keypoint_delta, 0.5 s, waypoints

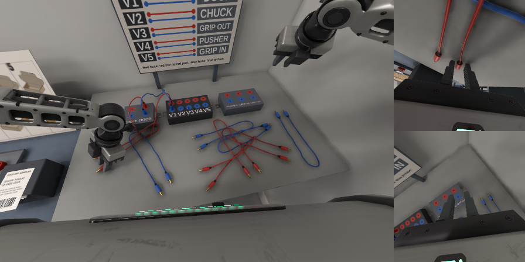R 274 237 417, 12 82 56, 98 0 -20, 24. L -320 446 147, -45 82 -35, 72 10 -69, 23. Base. Head -3 57. Camera 464, 0 84 54, 100 0 0

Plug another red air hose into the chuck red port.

R500500500 L500499500483498516516502484 B500500500 E500499
